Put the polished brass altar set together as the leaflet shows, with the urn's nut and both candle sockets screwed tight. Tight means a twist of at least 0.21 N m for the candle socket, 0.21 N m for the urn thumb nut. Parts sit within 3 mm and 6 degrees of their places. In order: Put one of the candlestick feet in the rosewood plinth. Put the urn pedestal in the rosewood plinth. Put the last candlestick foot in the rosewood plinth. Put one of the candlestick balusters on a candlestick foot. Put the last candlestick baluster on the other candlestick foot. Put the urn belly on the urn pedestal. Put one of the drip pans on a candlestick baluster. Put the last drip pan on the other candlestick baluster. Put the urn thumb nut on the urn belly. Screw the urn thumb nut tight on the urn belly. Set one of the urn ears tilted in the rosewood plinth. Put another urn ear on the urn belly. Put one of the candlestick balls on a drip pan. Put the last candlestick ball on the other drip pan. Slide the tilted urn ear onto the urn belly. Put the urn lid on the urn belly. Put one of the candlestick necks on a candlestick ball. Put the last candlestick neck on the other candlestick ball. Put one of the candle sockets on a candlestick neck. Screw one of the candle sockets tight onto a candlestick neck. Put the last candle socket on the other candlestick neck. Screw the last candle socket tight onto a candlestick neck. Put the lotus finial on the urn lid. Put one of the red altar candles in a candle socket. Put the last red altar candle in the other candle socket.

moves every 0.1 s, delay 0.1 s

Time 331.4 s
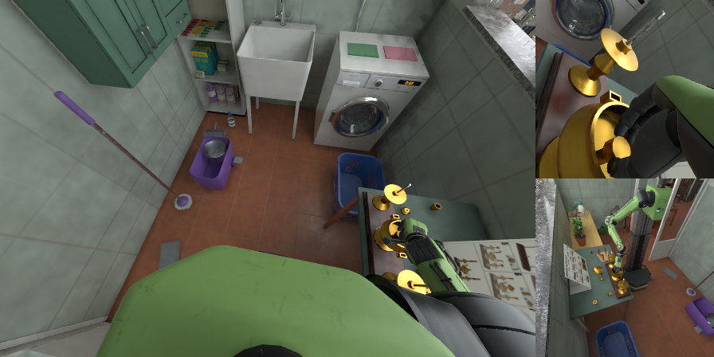C561 R628677285525597495549492587025t516527625i524566626m506566625r490540566e600601199

R500502500500499500500t502526491i499486496m500491495r500500498
R500501501502511504500t505539483i498479493m499485492r500500497
R501500501503521507500t506544478i496478491m499481491
R502500501505530509500r500500497
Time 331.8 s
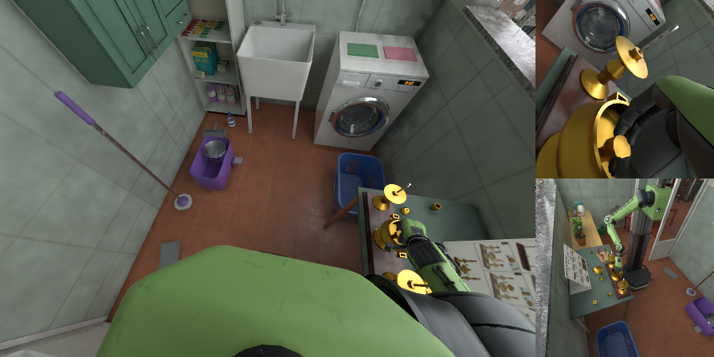C561 R628677285527596496542492590021t514528624i525565625m506565624r490541564e601600198

R502500501508537511500i496478491r500500497
R503500500509540511500
R503500499510540510500i498477491r500500497
R502500499509541508500
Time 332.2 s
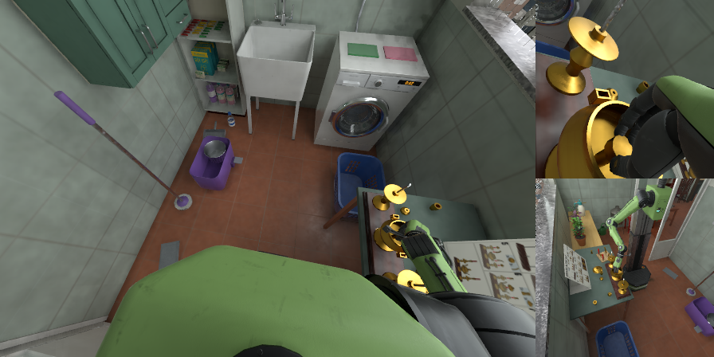C561 R628677285511599497580493559020t514529624i524565625m505564624r490541560e598605202

R502500500508541507500t506533486i497483494m500486495
R501500500505535505500t502512497i498494499m500495499r500500501
R501500500502528503500t501499500i499501500m500501500
R500500501500518502500t500498500i499503500m500502500
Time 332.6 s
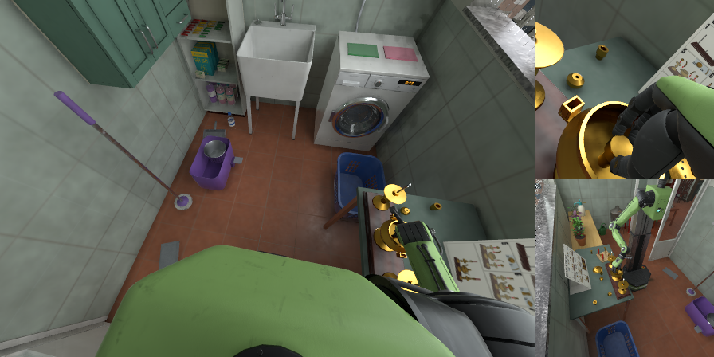C561 R629677285501600504600498507020t514529624i525565625m505564624r490541559e593612208

Rt500498500i499504500m500504500r500500501
R500500500500497500500t501497500i499505500m500504500
R500500500500488499500t502496500m501506501r500500503
R500499499498474497500t502497500i500501500m501507502r500500504
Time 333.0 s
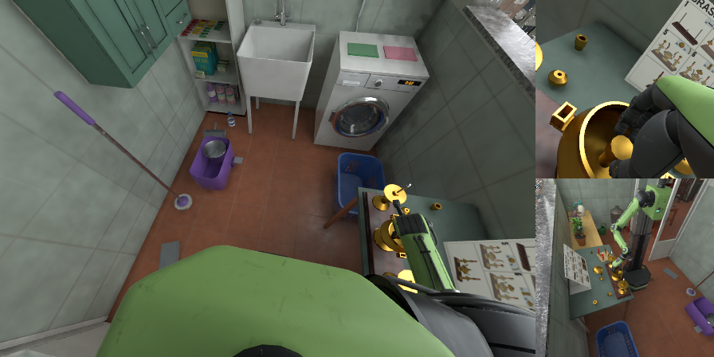C561 R628677285500600504600500493027t513525624i524569626m505567624r490541560e592614212

R499498500496461495500t501499500m502507502r500500504
R498498500493455493500t500501500i500499500m502506501r500500503
R497499501490454491500t500505500i500495500m501498501r500500502
R497501501489454489500t500506500i500494500m500495500
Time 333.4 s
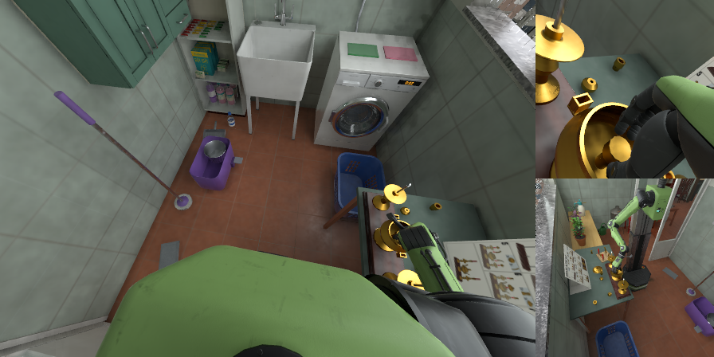C561 R628676285506600500591494541034t515523624i524570626m507574626r490540565e597607204

R497502501490456488500i500494500
R497503500493463489500t500500499i499499500m499493500
R498503500496471491500m500494500
R499502499498483495500m500494500
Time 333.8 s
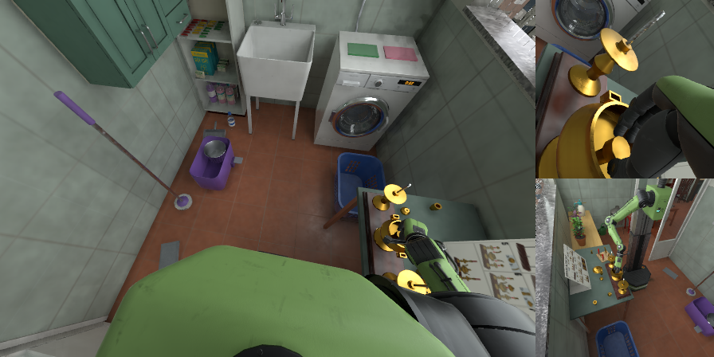C561 R628677285525597495549492587026t515526625i524566626m507568626r490540566e600601199

R500501499t500508498i500494498m500497498
Rt502524493i499486496m499490495r500500498
Rt504537485i498479492m499483491r500500497
Rt505541481i497478491m499481490
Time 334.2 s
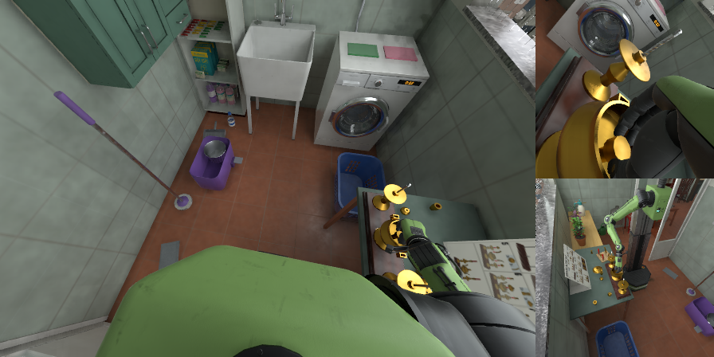C561 R628677285530595497535492593023t516527624i524565625m506565625r490541565e601599198

R500500501500502501500t505541481r500500497
R500500501501505501500t505541480i495478491m499480490r500500497
R500500501502512504500m499481491
R501500501503520506500r500500497
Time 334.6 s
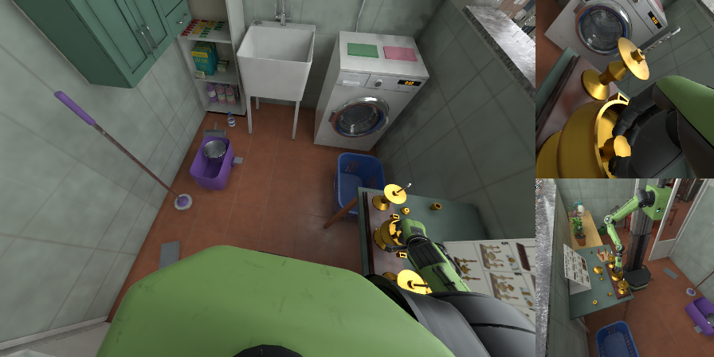C561 R628677285529596497538492592020t515528624i526563625m506564625r490541561e601600198

R502500501505529509500
R503500501508536511500
R503500500509539511500i496477491r500501498
R503500499510539510500
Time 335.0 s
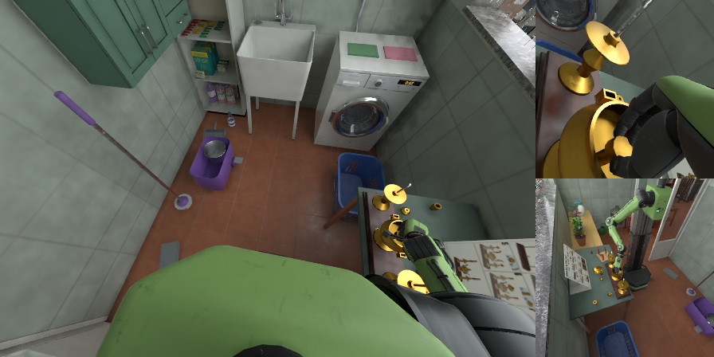C561 R628677285515599495571492570020t514529624i524564625m505564624r490541559e598604201

R503500499509540508500
R502500499507540507500t505532487i498482494m501485494
R501500499504535505500t501512497i499494498m500495499
R500500500502527503500t499500500i500501500m500501501r500500501
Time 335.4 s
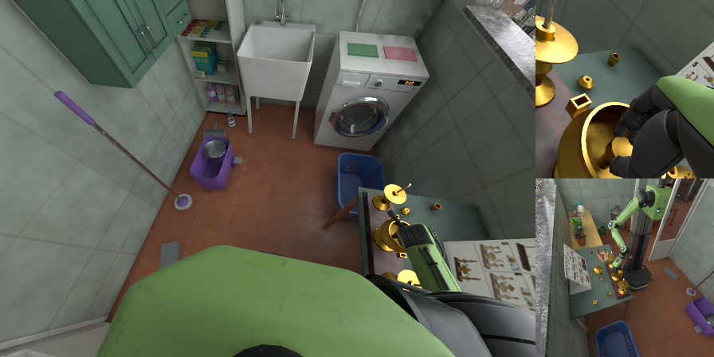C561 R629677285502600503598497518020t514528624i524563625m505564624r490542557e594611207

R500500500500517502500t500499500i499503500m499502501
Rt500498499i500504500m500504500
R500500500500497500500t501497500i500504500m500504500
R499500500501488499500t501497500
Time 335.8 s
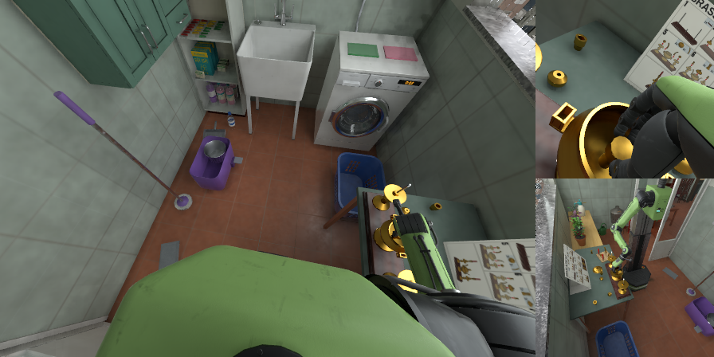C561 R629677285500600504600500491026t513525624i524566626m505566625r490542558e592615212

R500499500499473497500t500498500m500504500
R499499500496460495500
R497498501492455493500
R497499501490455491500t501504500i500495499m502499501r500499508
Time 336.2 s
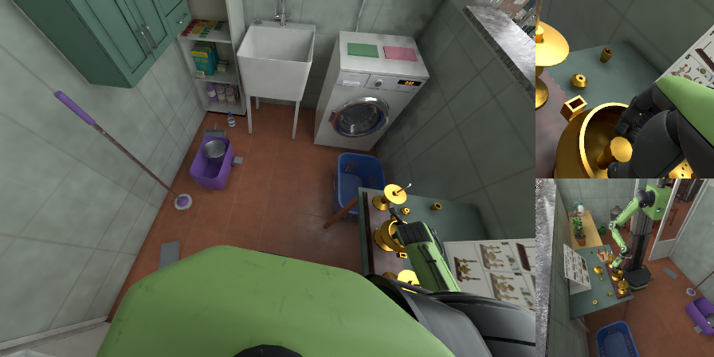C561 R629677285504600502597496526031t514523624i524569626m505569624r490542558e595610206

R497500501490455489500i500494500m502497501
R497502501490456488500r500499507
R497503500493463489500t500503500i500501500m500496500
R498503500496471491500t500498500m500495500
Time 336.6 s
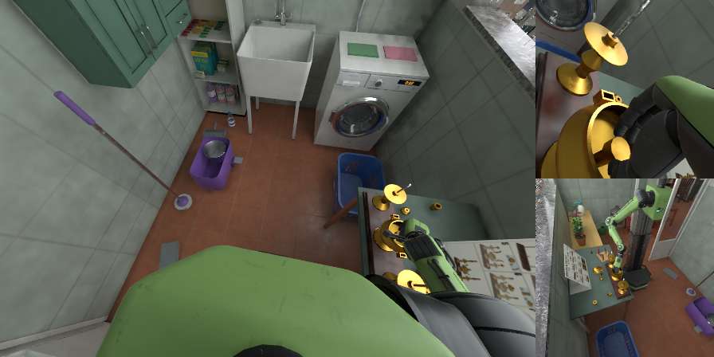C561 R628677285520598494560492580026t515526624i524565626m506568625r490540565e599602200

Rm500495500
R500501500500498500500t501508499i499493499m500497499r500500499
R501501500501511504500t502526492i498485496m499490495r500500497
R501500500503521506500t503532489i497482495m499487494
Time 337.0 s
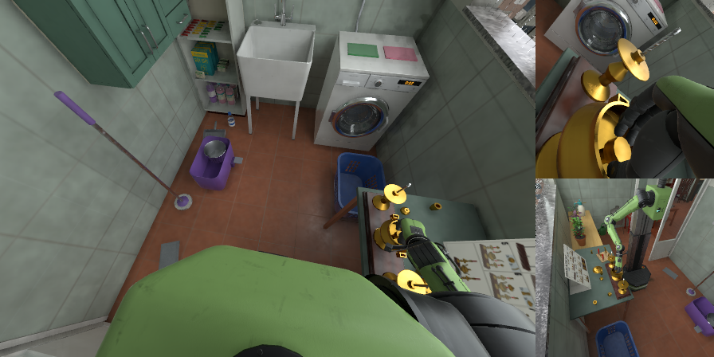C561 R628677286529596497538491592026t515524624i524566625m506565626r490540566e601600198

R502500500505530509500m499487494r500500497
R503500500508536511500t504530489i497483494m500486494r500500497
R503499499509539511500r500500497
R502500499510540510500t504532488i498482494m500485494r500500497
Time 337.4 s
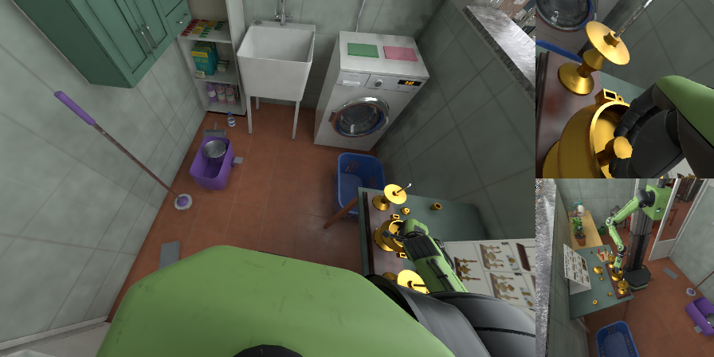C561 R628678285515599496571492570021t514527624i523563625m506564624r490540562e598604201

R502500499509540508500t505536485i498480493m499484493r500500497
R501500499507539506500t504526491i498487495m499489496
R500500499504534505500t501509498i498496499m500496499r500500501
R500500500501527503500t501499500i499502500m501501500
